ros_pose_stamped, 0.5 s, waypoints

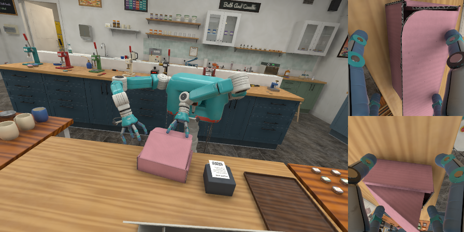R 538 -245 918, 11 44 -89, -76 61 21, 107, tips 0 -60 124, 60 0 124, 0 60 124, -61 0 124. L 446 -29 936, 57 0 -82, 58 71 40, 126, tips 0 74 123, 73 0 123, 0 -72 123, -73 0 123. Base. Camera 1190 99 1387, -89 -20 -41, -26 96 9
right_pose: {position: {x: 0.5380, y: -0.2448, z: 0.9176}, orientation: {x: -0.401, y: 0.886, z: 0.182, w: 0.144}}
right_gripper: {position: 0.1070}
right_thumb: {thumb_x: 0.0000, thumb_y: -0.0603, thumb_z: 0.1235}
right_index: {index_x: 0.0600, index_y: 0.0000, index_z: 0.1238}
right_middle: {middle_x: 0.0000, middle_y: 0.0600, middle_z: 0.1235}
right_ring: {ring_x: -0.0606, ring_y: 0.0000, ring_z: 0.1236}
left_pose: {position: {x: 0.4465, y: -0.0286, z: 0.9360}, orientation: {x: 0.364, y: 0.882, z: 0.115, w: 0.277}}
left_gripper: {position: 0.1261}
left_thumb: {thumb_x: 0.0000, thumb_y: 0.0736, thumb_z: 0.1230}
left_index: {index_x: 0.0730, index_y: 0.0000, index_z: 0.1231}
left_middle: {middle_x: 0.0000, middle_y: -0.0723, middle_z: 0.1233}
left_ring: {ring_x: -0.0734, ring_y: 0.0000, ring_z: 0.1229}
base: {forward: 0.0000, left: 0.0000, turn_left: 0.000}

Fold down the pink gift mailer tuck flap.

right_pose: {position: {x: 0.5591, y: -0.2335, z: 0.8998}, orientation: {x: -0.384, y: 0.917, z: 0.101, w: 0.042}}
right_gripper: {position: 0.1249}
right_thumb: {thumb_x: 0.0000, thumb_y: -0.0694, thumb_z: 0.1236}
right_index: {index_x: 0.0698, index_y: 0.0000, index_z: 0.1229}
right_middle: {middle_x: 0.0000, middle_y: 0.0691, middle_z: 0.1236}
right_ring: {ring_x: -0.0697, ring_y: 0.0000, ring_z: 0.1236}
left_pose: {position: {x: 0.4464, y: -0.0285, z: 0.9366}, orientation: {x: 0.364, y: 0.882, z: 0.114, w: 0.276}}
left_thumb: {thumb_x: 0.0000, thumb_y: 0.0716, thumb_z: 0.1230}
left_index: {index_x: 0.0730, index_y: 0.0000, index_z: 0.1233}
left_middle: {middle_x: 0.0000, middle_y: -0.0732, middle_z: 0.1234}
left_ring: {ring_x: -0.0715, ring_y: 0.0000, ring_z: 0.1229}
base: {forward: 0.0001, left: 0.0000, turn_left: 0.000}
